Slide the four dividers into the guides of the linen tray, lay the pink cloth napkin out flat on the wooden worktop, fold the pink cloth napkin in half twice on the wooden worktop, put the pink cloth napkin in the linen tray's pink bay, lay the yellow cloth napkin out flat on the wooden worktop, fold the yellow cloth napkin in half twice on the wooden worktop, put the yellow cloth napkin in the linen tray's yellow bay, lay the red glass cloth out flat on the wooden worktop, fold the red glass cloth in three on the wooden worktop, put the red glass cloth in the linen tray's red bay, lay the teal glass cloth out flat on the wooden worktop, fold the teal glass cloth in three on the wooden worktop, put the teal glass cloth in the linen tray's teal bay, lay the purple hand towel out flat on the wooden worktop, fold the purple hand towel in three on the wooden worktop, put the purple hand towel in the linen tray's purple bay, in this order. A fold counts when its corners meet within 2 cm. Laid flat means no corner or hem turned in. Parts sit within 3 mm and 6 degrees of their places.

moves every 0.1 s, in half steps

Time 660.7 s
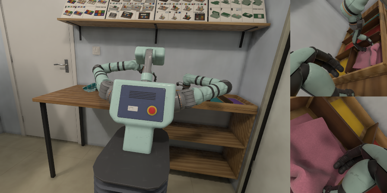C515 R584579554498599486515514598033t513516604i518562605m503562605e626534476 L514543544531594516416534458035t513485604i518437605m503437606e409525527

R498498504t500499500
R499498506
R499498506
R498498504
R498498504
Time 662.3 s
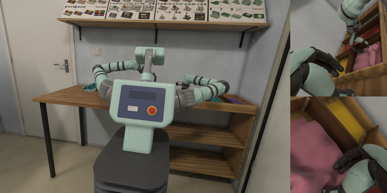C515 R584579558498599486515514598032t513516604i517560605m503561605e624536480 L514543544531594516416534458035t513485604i518437605m503437606e409525527

R497496494502502500500t500499500i500503500
R497498492502506500500t500494500i500509500m500508500
R497498492502510500500t499500500i500503500m500502500
R495496493502510500500t500495500i500507500m500507500
R495498493502510500500t500499500i500504500m500503500
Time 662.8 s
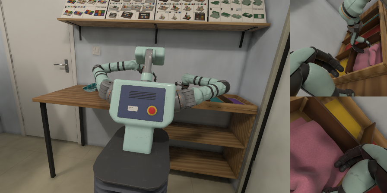C515 R583579557497599488521512597041t512512604i517566605m503567605e625535479 L514543544531594516416534458035t513485604i518437605m503437606e409525527

R497498490502510500500t500494500i500509500m500508500
R497496490504510498500t500499500i501505500m500504500
R495498491504510498500t500494500i501510500m500508500
R493498491502510500500t500497500i500505500m500504500
R493498491502508500500t501490500i500508499m500507500
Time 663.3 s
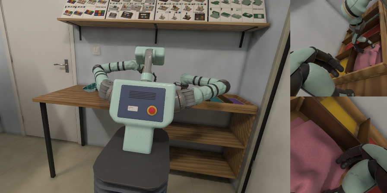C515 R582579555497600491530509595055t512508604i518576605m503575605e625534479 L514543544531594516416534458035t513485604i518437605m503437606e409525527

R493498493504508500500t501493500i500503500m500503500
R495498493504510498500t501488499i500507499m500507500
R495498491502510498500t500492499i500501500m500505500
R493498491502506500500t500493499i500504500m500510499
R493498493502504500500t500496500m500510499
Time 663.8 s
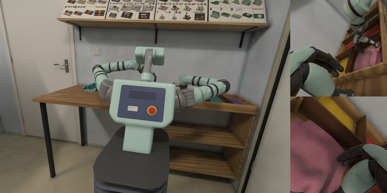C515 R580579553498600494538506592077t513495604i518584605m503585605e625534479 L514543544531594516416534458035t513485604i518437605m503437606e409525527

hold
Rm500505500
R500496498m500502500
Rm500500501
Rm500498500
Rm500497500
R498488498m500497500
